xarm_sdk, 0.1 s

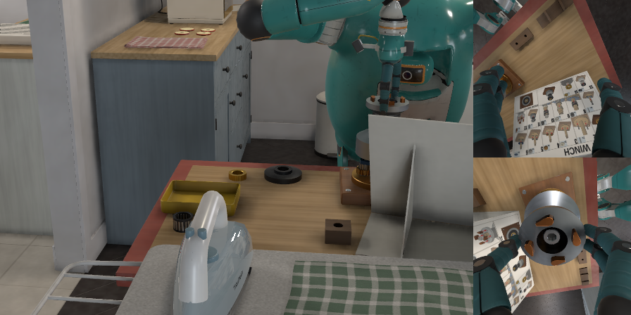R 407 -148 220, 0 0 -100, -93 36 0, 83, tips 0 -51 145, 12 49 147, -12 50 147. L 480 151 303, 0 0 -100, 75 67 0, 126, tips 0 75 145, 12 -74 147, -12 -74 147. Camera 1777 -532 610, -93 4 -35, 4 100 0
right.set_servo_cartesian([406.6, -148.0, 220.4, -180.0, 0.0, -111.1])
right.set_gripper_position(562)
right.move_thumb(0.0, -51.0, 145.4)
right.move_index(11.5, 49.0, 146.7)
right.move_middle(-11.5, 50.0, 146.6)
left.set_servo_cartesian([479.5, 150.9, 302.7, 180.0, 0.1, 131.8])
left.set_gripper_position(850)
left.move_thumb(0.0, 75.1, 145.4)
left.move_index(11.5, -74.1, 146.5)
left.move_middle(-11.5, -74.1, 146.5)

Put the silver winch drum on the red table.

right.set_servo_cartesian([405.7, -148.6, 238.9, -179.9, 0.0, -111.1])
right.set_gripper_position(463)
right.move_thumb(0.0, -19.6, 140.7)
right.move_index(11.5, 22.5, 143.7)
right.move_middle(-11.5, 23.1, 144.4)
left.set_servo_cartesian([479.1, 151.1, 302.9, 180.0, 0.1, 131.8])
